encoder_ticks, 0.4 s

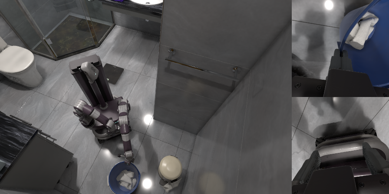R joints -42 -1 13 114 0 53 42, 286 14 388, 0 0 -100, 0 -100 0, 94. L joints -13 47 1 79 6 46 55, 568 51 269, 11 -10 -99, 71 -69 15, 5. Torso joints 15. Camera 878 92 1950, -46 19 -87, 39 92 0
1570,2039,2197,3347,2047,2657,2527,94,1895,2588,2058,2942,2116,2567,2675,5,15

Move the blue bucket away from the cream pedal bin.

1570,2039,2197,3347,2047,2657,2527,94,1888,2605,2054,2919,2124,2573,2672,0,15
